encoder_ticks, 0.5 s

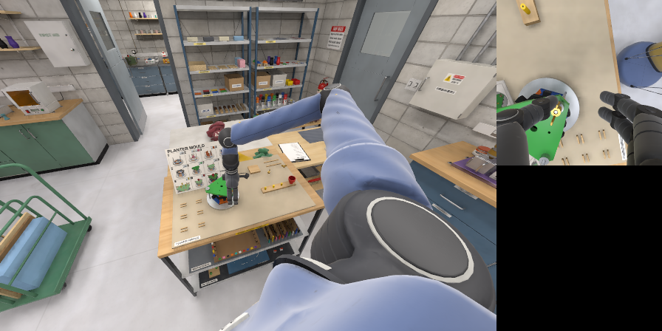R joints 93 61 -114 116 -71 -8 4, 618 -397 1012, 0 0 -100, -76 65 0, 72, tips 0 -49 176, 15 45 176, -15 45 177. Torso joints 913. Base. Camera 120 -66 1738, 57 -50 -65, -66 -75 0
3109,2743,752,3373,1245,1954,2099,72,0,-49,176,15,45,176,-15,45,177,913,0,0,2048

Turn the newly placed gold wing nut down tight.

3104,2704,753,3388,1246,1948,2152,69,0,-46,175,15,45,177,-15,45,177,914,0,0,2048
